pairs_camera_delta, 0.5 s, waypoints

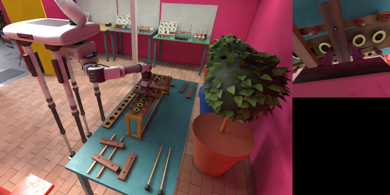R 0 -35 1228, -1 81 58, -36 54 -76, 49. Base. Camera 933, 1 -82 -58

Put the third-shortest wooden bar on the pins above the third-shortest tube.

position x=-4 y=-17 z=-20 rotation rx=+0.0 ry=+0.1 rz=-0.1 | base forward=+0 left=+0 turn_left=+0.0
